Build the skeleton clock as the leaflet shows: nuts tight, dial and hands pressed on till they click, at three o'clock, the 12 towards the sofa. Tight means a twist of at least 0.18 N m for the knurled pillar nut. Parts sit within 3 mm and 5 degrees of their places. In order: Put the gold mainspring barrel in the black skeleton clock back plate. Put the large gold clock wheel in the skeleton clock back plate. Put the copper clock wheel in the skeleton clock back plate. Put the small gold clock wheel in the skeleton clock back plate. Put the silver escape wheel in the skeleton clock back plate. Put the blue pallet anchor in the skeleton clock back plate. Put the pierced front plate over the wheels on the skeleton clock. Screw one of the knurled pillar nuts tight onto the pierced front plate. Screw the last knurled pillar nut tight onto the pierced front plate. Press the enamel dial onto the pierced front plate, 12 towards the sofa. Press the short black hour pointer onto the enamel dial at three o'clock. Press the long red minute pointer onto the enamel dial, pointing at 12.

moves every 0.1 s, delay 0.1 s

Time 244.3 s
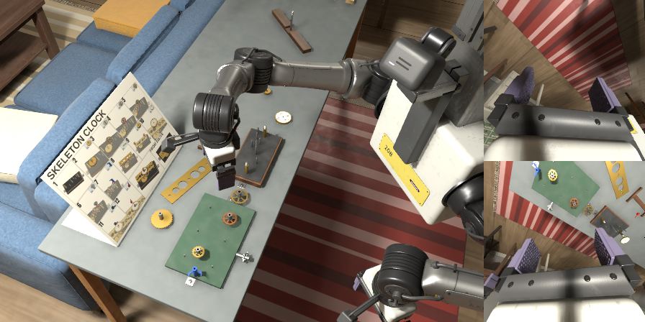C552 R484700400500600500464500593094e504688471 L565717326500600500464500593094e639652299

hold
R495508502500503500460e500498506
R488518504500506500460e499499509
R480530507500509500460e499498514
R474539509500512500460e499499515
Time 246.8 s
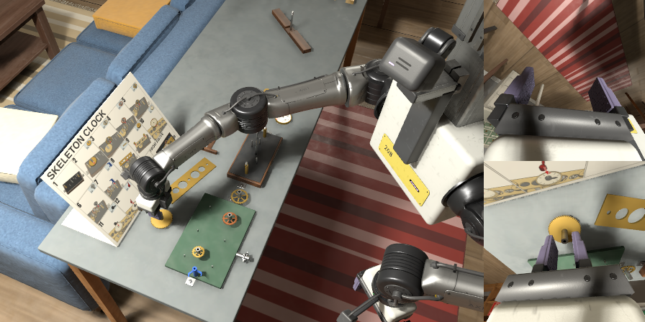C552 R438775415500600500541500591028e503719463 L565717326500600500464500593094e640652299

R500511500
R500509500
R500505500
hold
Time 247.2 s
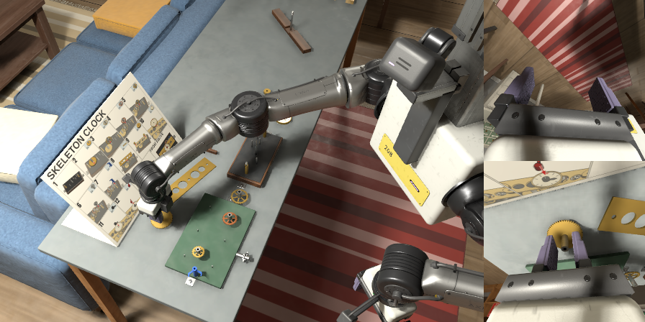C552 R438779415500600500541500591028e504721462 L565717326500600500464500593094e640652299

R500500500
hold
R500500500499500500480
hold
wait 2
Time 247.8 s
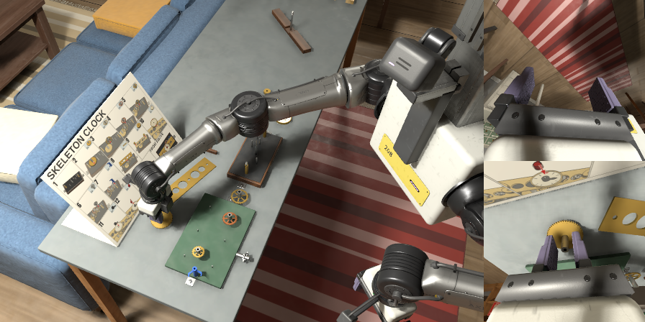C552 R438779415500600499541501591028e504721463 L565717326500600500464500593094e640652299

hold
hold
hold
hold
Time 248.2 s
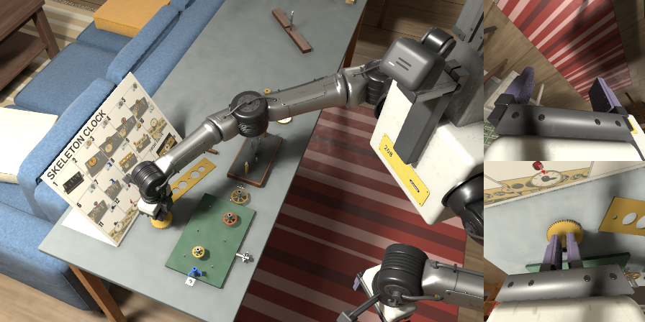C552 R438779415500600499541501591012e504721463 L565717326500600500464500593094e640652299

hold
R500497500
R500493500
R500487500
R499484500
R499485500
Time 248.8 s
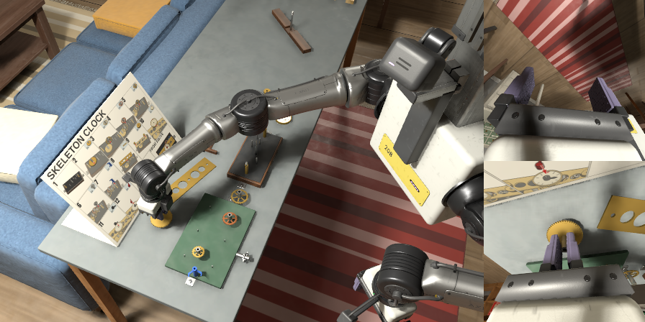C552 R438775415500600499541501591012e503719464 L565717326500600500464500593094e640652299

R500488500
R501493500
hold
hold
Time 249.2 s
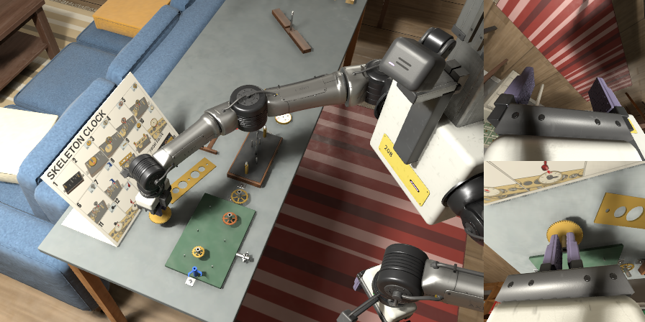C552 R438771415500600499541501591012e503717465 L565717326500600500464500593094e640652299

R506498504500498500500
R515495510500496500500
R525492519500493500500
R535489525500490499500
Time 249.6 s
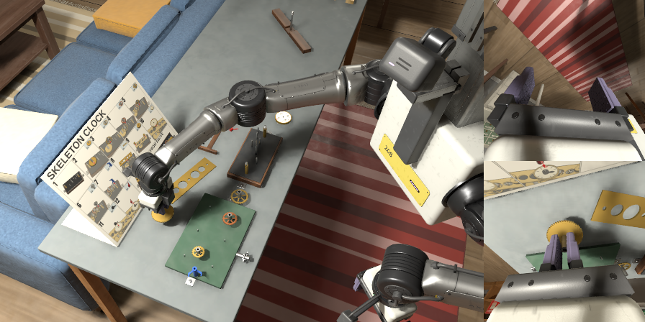C552 R444769419499600500536501593012e501716477 L565717326500600500464500593094e640652299

R543487529500488499500
R548486532500487499500
R550485534500486499500
R551485534500485499500
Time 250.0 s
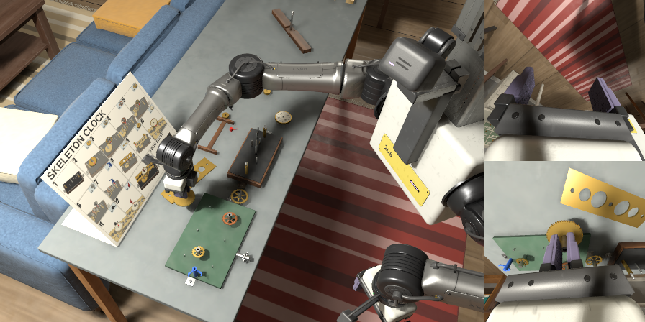C552 R460765430499600500520501598012e503713503 L565717326500600500464500593094e640652299

R551485533500485499500
R551485533500485499500
R551485534500486499500
R550485534501486499500e520492543
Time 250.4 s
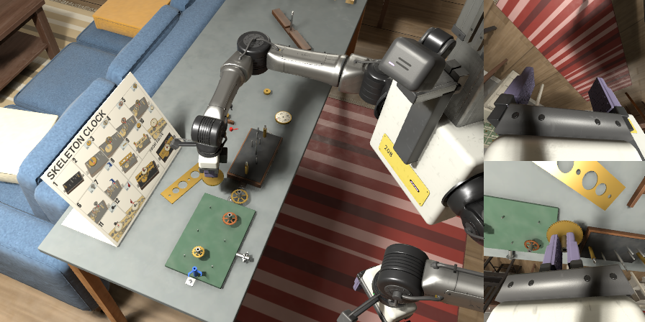C552 R481758444500600499499501600012e510710524 L565717326500600500464500593094e640652299

R550486534501486499500e523491540
R549489533500486499500e524494537
R544499529500487499500e523501533
R536508523500489499500e519504526
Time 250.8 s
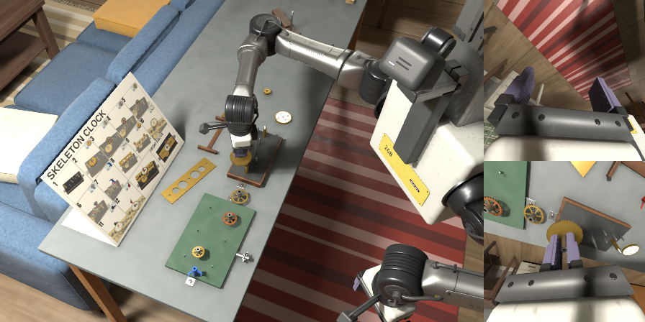C552 R502753458500600500479500598012e520708539 L565717326500600500464500593094e640652299

R522515514500493499500e513505516
R510515507500496499500
R503510502
hold
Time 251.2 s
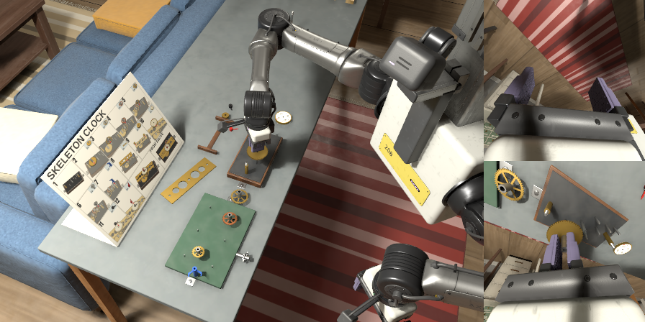C552 R510759463501600500470501595012e523710544 L565717326500600500464500593094e639652299

hold
hold
R499508500501499501500
R498515500
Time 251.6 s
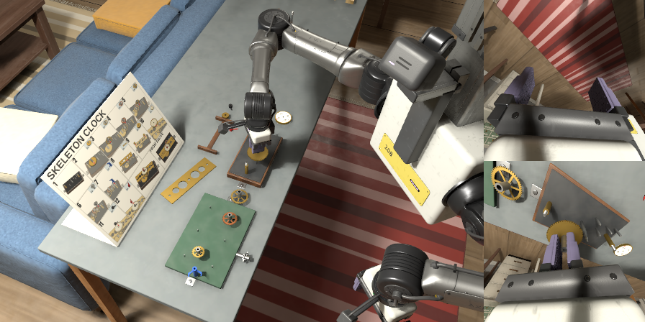C552 R509761463501600500470500595012e523711544 L565717326500600500464500593094e639652299

R499516500
R500511500
R500510501
R500512500
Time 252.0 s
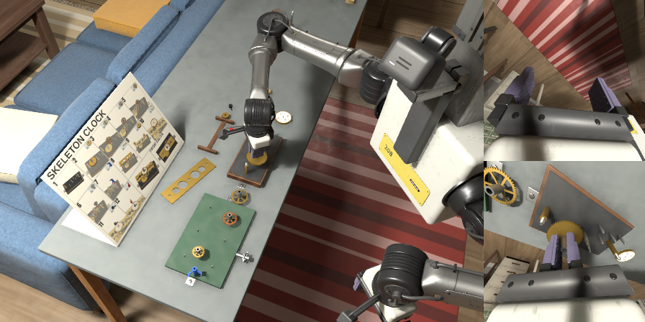C552 R509766463500600500469500595012e523713543 L565717326500600500464500593094e639652299

R500513500
R500513500
R500510500
R500507500
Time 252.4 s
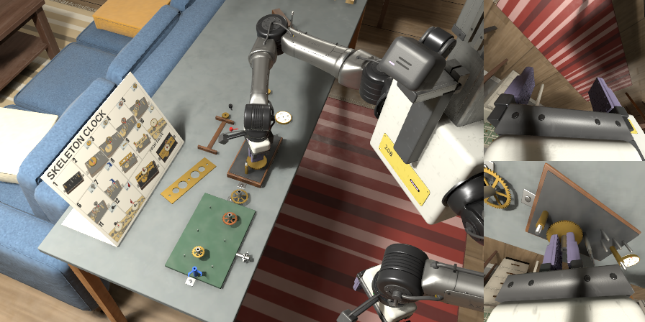C552 R509772463500600500469500595012e523715543 L565717326500600500464500593094e639652299

R500504500
hold
hold
R500500500500500501514
hold
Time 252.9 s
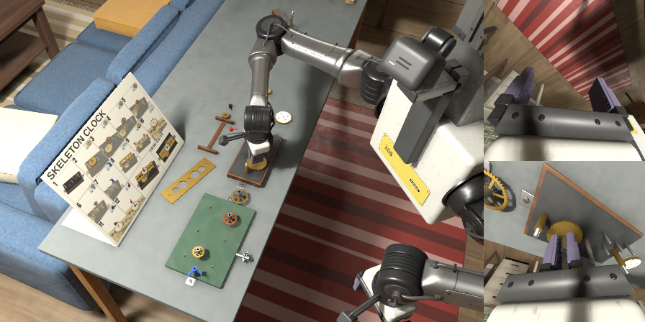C552 R509773463500600500469500595012e523716543 L565717326500600500464500593094e639652299

R500501500500500500500
hold
hold
hold
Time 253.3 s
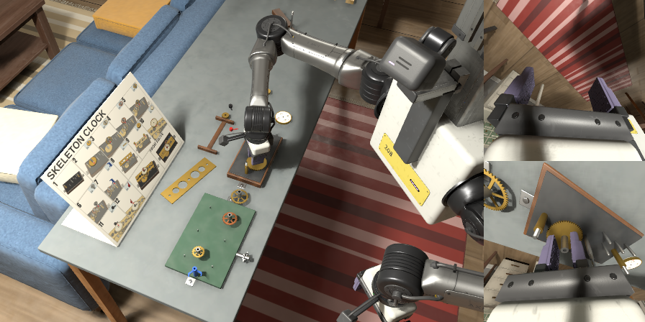C552 R509773463500600500469500595026e523716543 L565717326500600500464500593094e639652299

R500494500
R500484500
R497474494500499500500
R491467482500497500500e486486483
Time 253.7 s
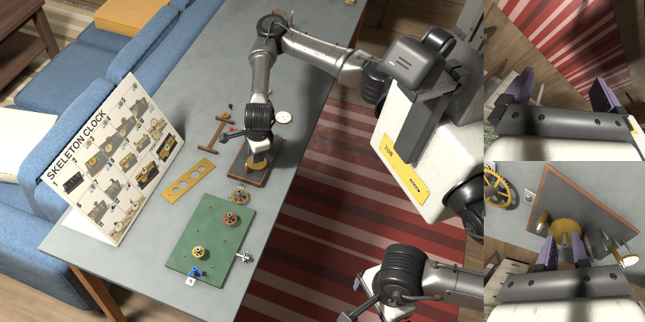C552 R509767462500600500469500595026e522714543 L565717326500600500464500593094e639652299

R484475466500495500500e476489468
R478495452500493500500e469497453
R477514447500492500500
R479522451500493500500
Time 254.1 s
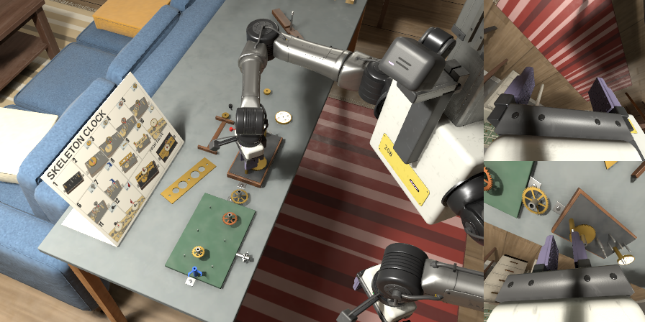C552 R501763445500600500460500592026e511712526 L565717326500600500464500593094e639652299

R484523463500494500500
R490520477500496501500
R495514489500498501500
R498507497
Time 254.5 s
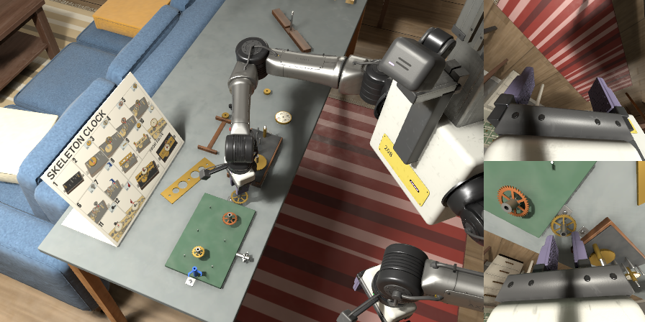C552 R496771433500600501455499589026e506716514 L565717326500600500464500593094e639652299

hold
hold
R500500500
R500504500
R499511500499500500500
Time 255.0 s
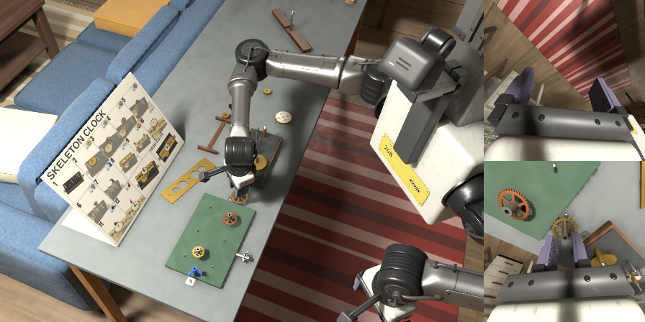C552 R496772433499600501454499589026e506717514 L565717326500600500464500593094e640652299

R499516501
R499517501
R499512500
R500506499
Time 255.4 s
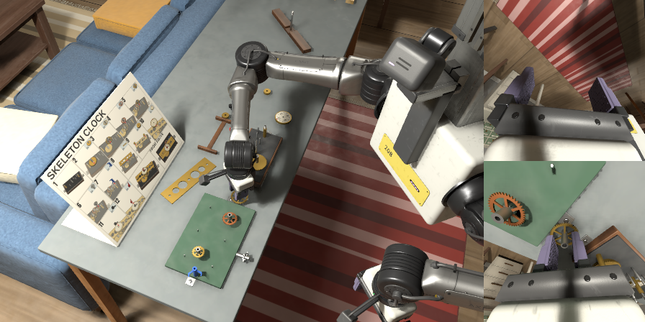C552 R496778434500600500454500589026e507720514 L565717326500600500464500593094e640652299

hold
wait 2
R500499500500500500482
hold
hold
